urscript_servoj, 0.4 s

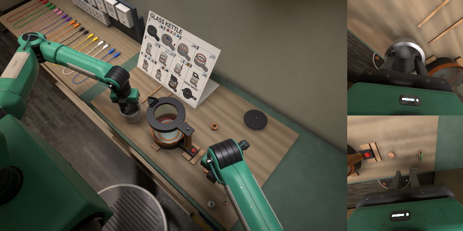R joints 78 67 -79 129 -94 93 -116, 439 -293 154, 1 0 -100, -3 -100 0, 24. L joints 80 49 -92 123 -101 85 -69, 464 185 85, 0 -1 -100, 59 -81 1, 54. Torso joints 619. Base. Camera 217 -350 916, 35 37 -86, 65 -75 -6
servoj([1.3645, 1.1642, -1.3819, 2.2581, -1.6418, 1.6174, -2.0274]) # right
rq_move(200) # right
servoj([1.3927, 0.8518, -1.6113, 2.1451, -1.7639, 1.4779, -1.2061]) # left
rq_move(130) # left
set_torso([0.619])
set_base([0.000, 0.000, 0.0000])

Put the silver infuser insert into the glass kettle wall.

servoj([1.2801, 1.2938, -1.4369, 2.2137, -1.7294, 1.4972, -2.1901]) # right
servoj([1.3891, 0.8509, -1.6141, 2.1423, -1.7684, 1.4749, -1.2073]) # left
set_torso([0.622])
set_base([0.000, 0.000, 0.0003])
